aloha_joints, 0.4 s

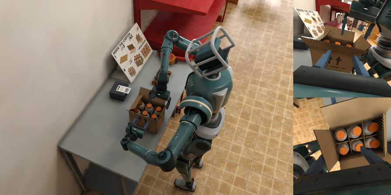R joints 110 -1 -100 107 102 -68 18, 296 113 1084, 4 14 -99, 100 -3 3, 110. L joints 63 83 -91 102 -12 68 -114, 350 255 1057, -3 -98 -21, -100 3 -1, 66. Torso joints 486. Base. Camera -48 1089 2432, 25 -58 -78, -92 -39 -1
[1.103, 1.456, -1.588, 1.779, -0.215, 1.185, -1.991, 0.60, 1.918, -0.021, -1.743, 1.872, 1.782, -1.180, 0.306, 1.00, 0.486, 0.000, 0.000, 0.000]

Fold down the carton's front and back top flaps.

[1.103, 1.456, -1.588, 1.778, -0.215, 1.186, -1.991, 0.60, 1.921, -0.004, -1.745, 1.829, 1.769, -1.200, 0.252, 1.00, 0.486, 0.000, 0.000, 0.000]
